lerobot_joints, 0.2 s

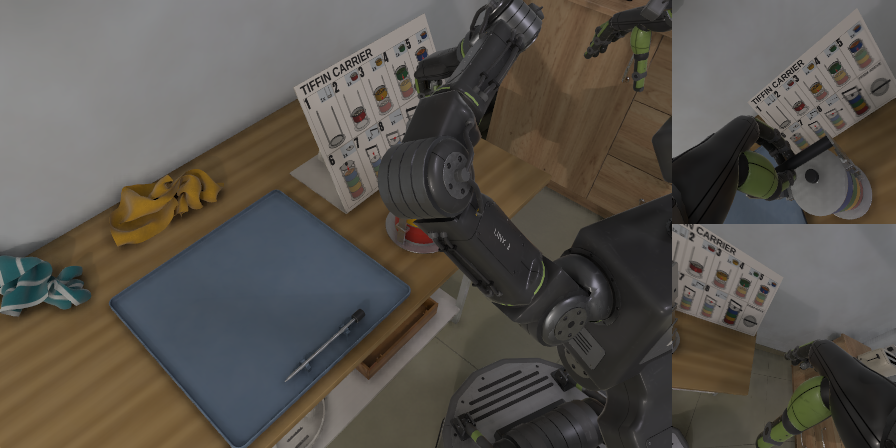R joints 144 39 -83 108 -72 102 -108, 339 -122 352, 0 0 -100, 100 0 0, 96, tips 15 -12 123, 21 106 124, 4 106 125, -13 107 122, -28 104 102. L joints -18 142 59 105 109 -87 75, 409 192 317, -1 0 -100, -93 -36 1, 10, tips 14 -34 124, 23 -59 125, 6 -60 125, -10 -43 56, -22 -42 51. Torso joints 230. Base. Camera -247 676 900, 61 -26 -75, -40 -91 -1
{"right_j1.pos": 143.8, "right_j2.pos": 38.6, "right_j3.pos": -82.8, "right_j4.pos": 107.9, "right_j5.pos": -71.7, "right_j6.pos": 102.4, "right_j7.pos": -107.9, "right_grip.pos": 100, "right_thumb_x.pos": 15.0, "right_thumb_y.pos": -12.0, "right_thumb_z.pos": 123.1, "right_index_x.pos": 21.1, "right_index_y.pos": 105.7, "right_index_z.pos": 124.2, "right_middle_x.pos": 4.0, "right_middle_y.pos": 106.2, "right_middle_z.pos": 125.3, "right_ring_x.pos": -12.5, "right_ring_y.pos": 106.7, "right_ring_z.pos": 121.6, "right_little_x.pos": -28.1, "right_little_y.pos": 104.4, "right_little_z.pos": 102.2, "left_j1.pos": -18.5, "left_j2.pos": 142.4, "left_j3.pos": 58.7, "left_j4.pos": 105.4, "left_j5.pos": 109.4, "left_j6.pos": -87.4, "left_j7.pos": 75.0, "left_grip.pos": 11, "left_thumb_x.pos": 14.3, "left_thumb_y.pos": -34.5, "left_thumb_z.pos": 123.9, "left_index_x.pos": 23.5, "left_index_y.pos": -59.5, "left_index_z.pos": 124.8, "left_middle_x.pos": 6.2, "left_middle_y.pos": -59.9, "left_middle_z.pos": 125.0, "left_ring_x.pos": -10.3, "left_ring_y.pos": -42.9, "left_ring_z.pos": 56.0, "left_little_x.pos": -21.9, "left_little_y.pos": -42.2, "left_little_z.pos": 50.6, "t1.pos": 229.6, "forward.pos": 0.0, "left.pos": 0.0, "turn_left.pos": 0.0}

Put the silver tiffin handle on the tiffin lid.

{"right_j1.pos": 143.8, "right_j2.pos": 38.6, "right_j3.pos": -82.8, "right_j4.pos": 107.9, "right_j5.pos": -71.7, "right_j6.pos": 102.4, "right_j7.pos": -107.9, "right_grip.pos": 100, "right_thumb_x.pos": 14.9, "right_thumb_y.pos": -11.9, "right_thumb_z.pos": 123.1, "right_index_x.pos": 21.1, "right_index_y.pos": 105.6, "right_index_z.pos": 124.3, "right_middle_x.pos": 3.9, "right_middle_y.pos": 106.2, "right_middle_z.pos": 125.3, "right_ring_x.pos": -12.6, "right_ring_y.pos": 106.7, "right_ring_z.pos": 121.6, "right_little_x.pos": -28.2, "right_little_y.pos": 104.3, "right_little_z.pos": 102.2, "left_j1.pos": -18.5, "left_j2.pos": 142.1, "left_j3.pos": 58.4, "left_j4.pos": 106.5, "left_j5.pos": 109.0, "left_j6.pos": -86.9, "left_j7.pos": 75.7, "left_grip.pos": 0, "left_thumb_x.pos": 17.9, "left_thumb_y.pos": -60.5, "left_thumb_z.pos": 112.9, "left_index_x.pos": 21.4, "left_index_y.pos": -46.7, "left_index_z.pos": 120.0, "left_middle_x.pos": 5.0, "left_middle_y.pos": -46.2, "left_middle_z.pos": 118.1, "left_ring_x.pos": -10.6, "left_ring_y.pos": -42.4, "left_ring_z.pos": 55.6, "left_little_x.pos": -21.5, "left_little_y.pos": -42.1, "left_little_z.pos": 50.5, "t1.pos": 229.6, "forward.pos": 0.0, "left.pos": 0.0, "turn_left.pos": 0.0}
